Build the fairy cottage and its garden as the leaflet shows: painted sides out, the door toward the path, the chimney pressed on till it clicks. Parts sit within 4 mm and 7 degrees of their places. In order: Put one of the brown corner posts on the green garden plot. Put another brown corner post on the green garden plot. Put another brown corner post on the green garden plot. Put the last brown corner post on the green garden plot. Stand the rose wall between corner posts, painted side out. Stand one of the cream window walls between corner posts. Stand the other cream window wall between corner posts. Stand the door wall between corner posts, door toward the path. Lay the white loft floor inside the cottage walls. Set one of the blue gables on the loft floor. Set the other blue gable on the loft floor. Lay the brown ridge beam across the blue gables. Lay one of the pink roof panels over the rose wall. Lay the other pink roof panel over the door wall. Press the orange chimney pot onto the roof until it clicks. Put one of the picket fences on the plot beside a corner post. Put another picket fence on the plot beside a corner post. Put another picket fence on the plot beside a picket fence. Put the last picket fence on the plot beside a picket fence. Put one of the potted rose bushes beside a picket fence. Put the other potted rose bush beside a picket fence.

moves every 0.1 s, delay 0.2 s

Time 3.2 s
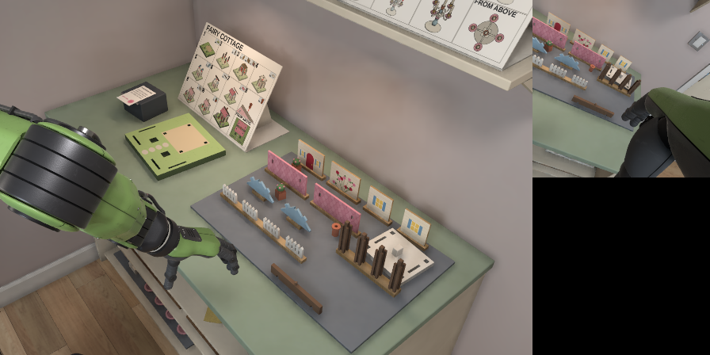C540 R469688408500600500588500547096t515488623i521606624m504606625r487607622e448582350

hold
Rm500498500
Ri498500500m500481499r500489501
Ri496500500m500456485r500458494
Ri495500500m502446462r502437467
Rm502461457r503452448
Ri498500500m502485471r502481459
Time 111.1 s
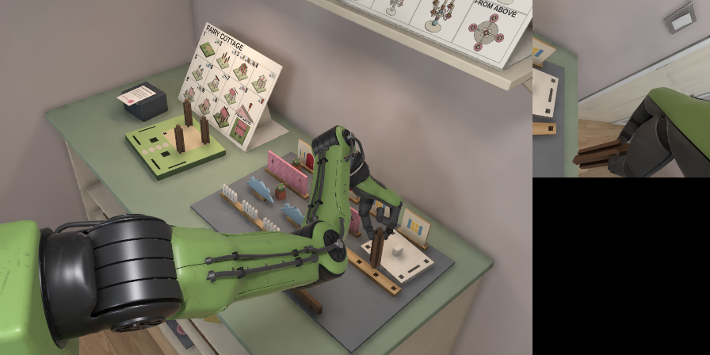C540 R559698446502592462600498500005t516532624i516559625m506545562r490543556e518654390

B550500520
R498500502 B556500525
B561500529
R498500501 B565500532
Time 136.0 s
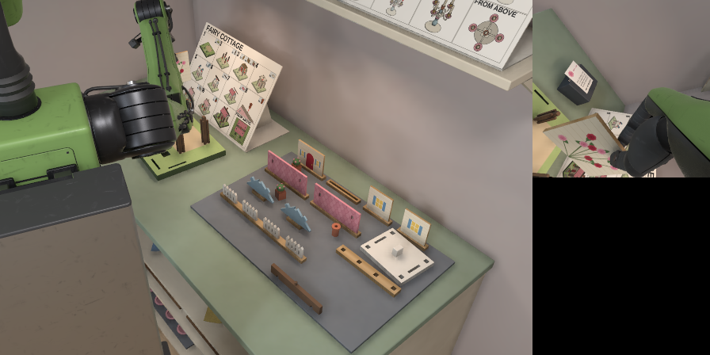C540 R431672592541588524446501584000t515538624i516554626m506545563r490542556e444662500

R495534500499498500500
R499527499
R499519498499500500500
R499509498
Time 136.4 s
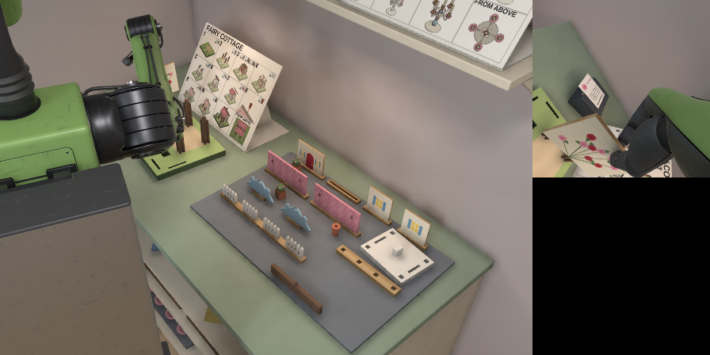C540 R423685593539587529439502579000t515538624i516554626m506545563r490543555e441667497

hold
hold
hold
hold
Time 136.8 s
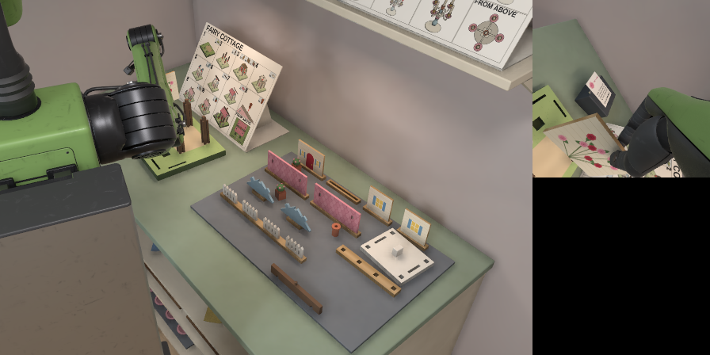C540 R423690593539588528439502579000t515538624i516554626m506545563r490543555e441669496

hold
hold
R499500499
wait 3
B500500495
B500500481
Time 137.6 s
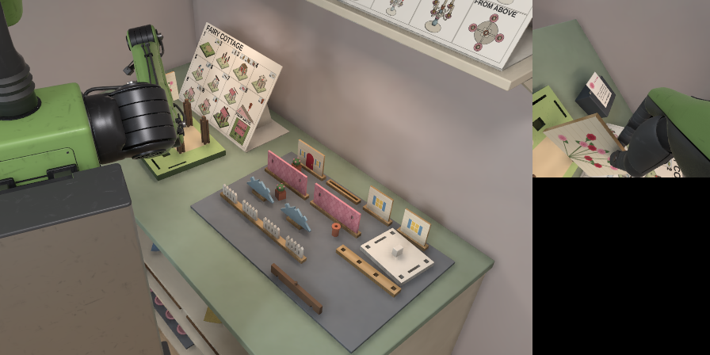C540 R423690593539588528439502579000t515538624i516554626m506545563r490543555e441669496

R501499500 B500500465
B499500458
B499500465
B500500482
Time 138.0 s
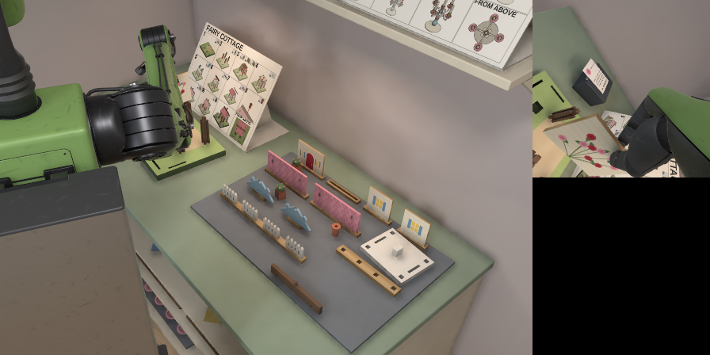C540 R436690592541587525444502583000t515538624i516554626m506545563r490543555e446669495

R497500500
hold
hold
hold
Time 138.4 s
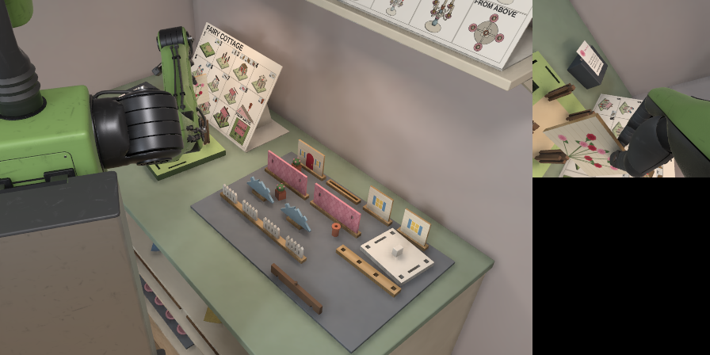C540 R446690591542588523448502585000t515538624i516554626m506545563r490543555e452669492

hold
hold
hold
R499507501
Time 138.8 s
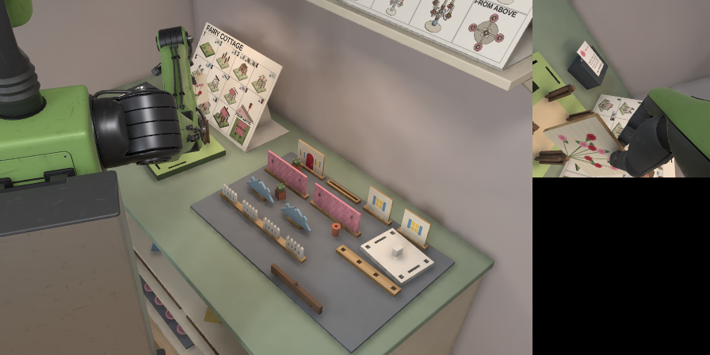C540 R446690591542588524448502585000t515538624i516554626m506545563r490543555e452669492

R500514502
R500520502
R499521502
R498523501500499500500
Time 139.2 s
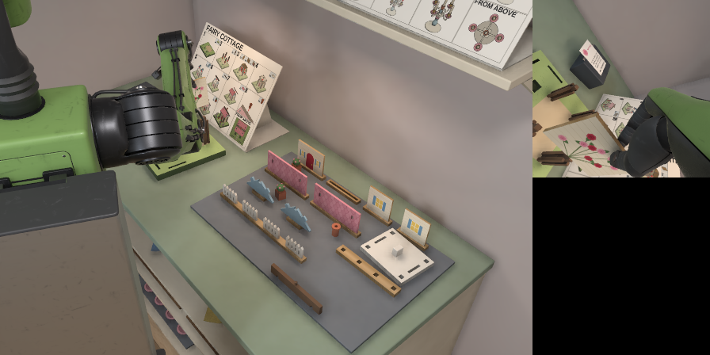C540 R445694591542588523448502585000t515538624i516554626m506545563r490543555e452669492

R499523501
R499523500
R500523500501500501500
R500523499
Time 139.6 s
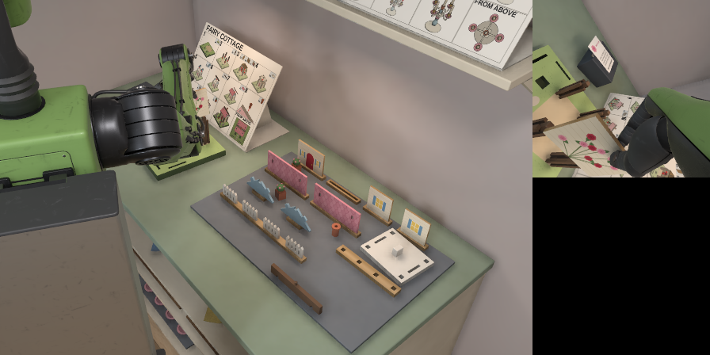C540 R445704592542588524447502585000t515538624i516554626m506545563r490543555e452671491

R500523499
R499522498
R499523497500499500500
R500523497
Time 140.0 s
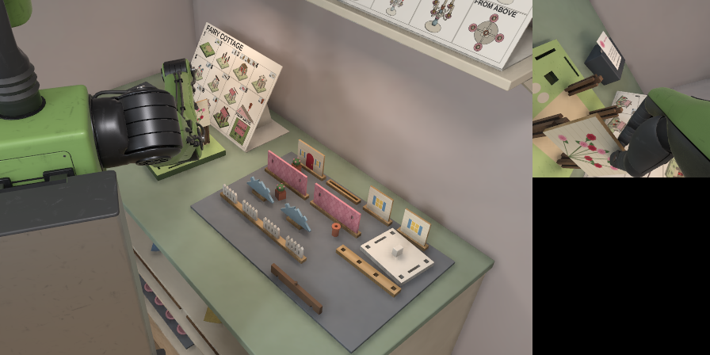C540 R445713591541588524447501585000t515538624i516554626m506545563r490543555e452673489

R500523497
R500521498
R500519498500500501500
R500515499
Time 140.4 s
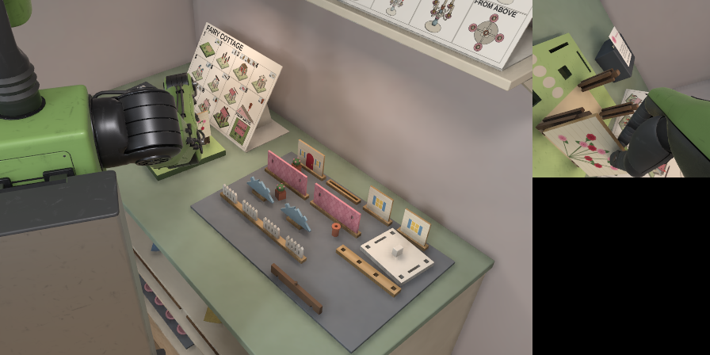C540 R445723590541588524446501584000t515538624i516554626m506545563r490543555e452674488

R500512499
R500506500
hold
R499499500
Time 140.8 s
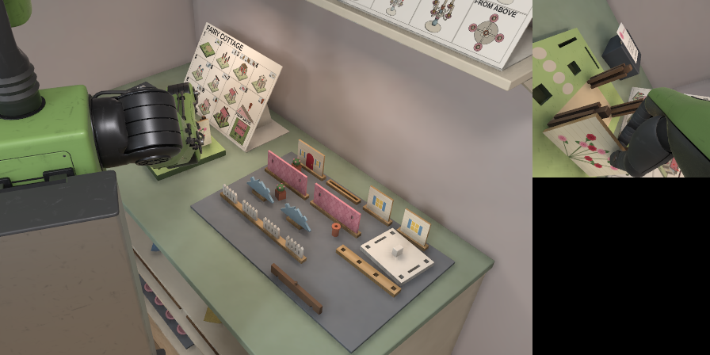C540 R446730590540588524447501585000t515538624i516554626m506545563r490543555e451674488

Rt503512496
hold
hold
hold
hold
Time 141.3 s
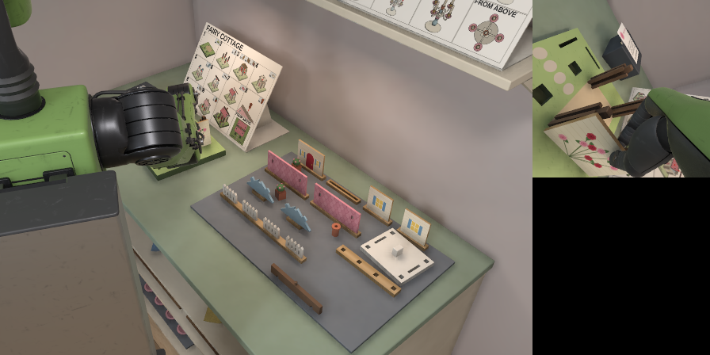C540 R445729590540588525446501584000t515538624i516553626m506545563r490543555e451674488

R501500500
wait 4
R500500501499499499500
hold
R499499501
R499500501
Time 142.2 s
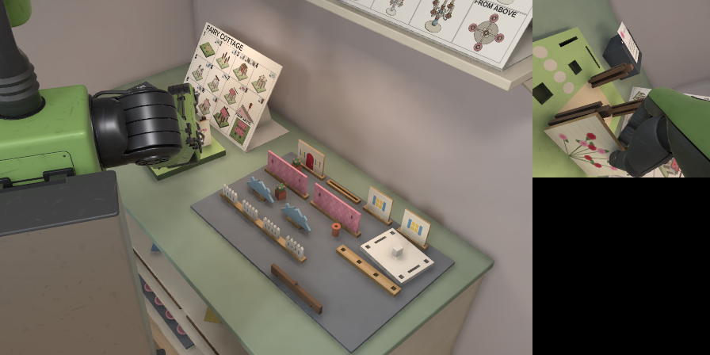C540 R446730590541588524446502584000t516538624i516553626m506545563r490543555e451674488

R500500501499499499500
hold
R500501500
R500502500
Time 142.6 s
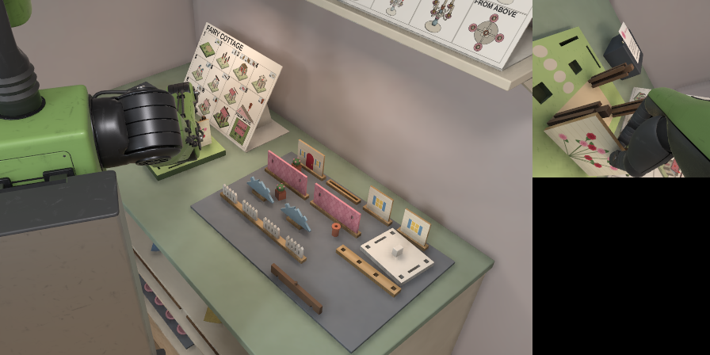C540 R446730591541588524445503584000t516538624i516553626m506545563r490543555e451673489

R500503500
R500504500
R500504500
hold
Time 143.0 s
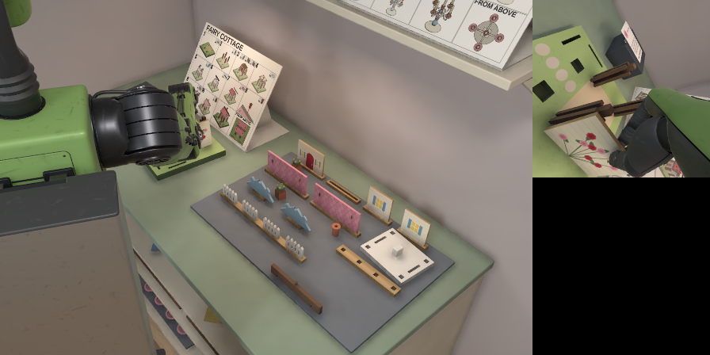C540 R446731591541588524445503584000t516538624i516553626m506545563r490543555e451672490

R499501499
hold
hold
Rt502512496i503486494
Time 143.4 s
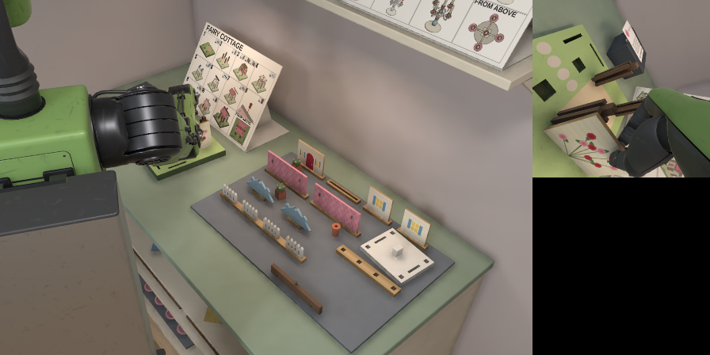C540 R446732591541588524445503583000t516538624i516553626m506545563r490543555e450672490

hold
Rt501509497i501490496
Rt500503499i499497499
Rt500499500i499501500
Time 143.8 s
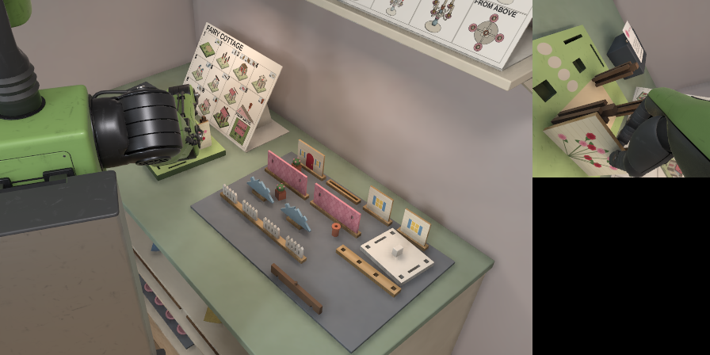C540 R446732590541588524445503583000t515537624i516554625m506545563r490543555e450672490

Rt500498500i500502500
Rt500497500i499503500
Rt500496500i499504500
Rt500494500i499508500m500501503r500498504
Rt500496500m500499504r500497506
Rm500499508r500497507
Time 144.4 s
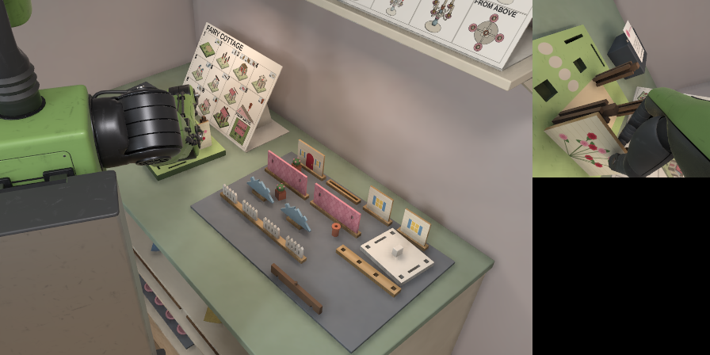C540 R446732590541588524445503583002t515534624i516557626m506545563r490543555e450672490

Rm500500505r500499506
R500499500m500501504r500500504
R500495500m500500502
R500491500r500500501
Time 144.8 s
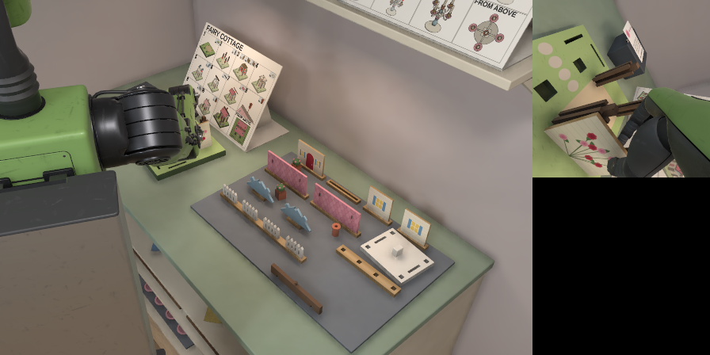C540 R446732590541588524445503583009t515530624i515564626m507544570r490540563e450672490

R500487500m500500502r500500501
R500485499t500496500i500504500
R499484497499500500500m500500502
R497484494497500500500
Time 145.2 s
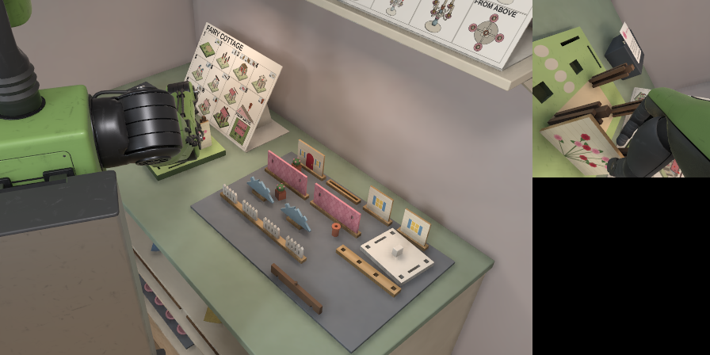C540 R446728591541588524445503584009t515530624i515564626m507544573r490540566e451673489

R495485491496500500500
R493485487494500500500t500499500
R494484482493501500500
R498483479492503500500
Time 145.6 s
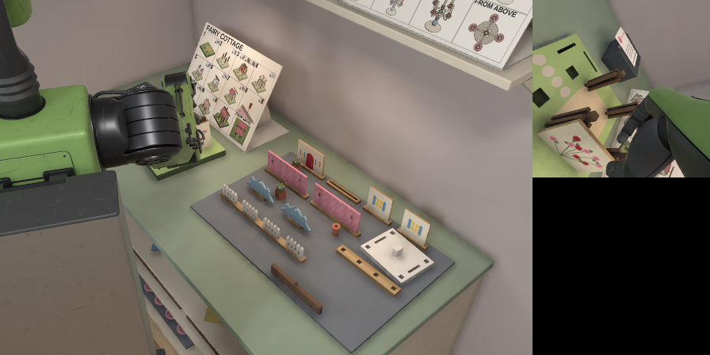C540 R444722588542588521445506584015t515526624i515568626m507544575r490540566e451674488

R509488479490508501500
R520493481489513502500
R527499485489516502500
R530501488490517502500
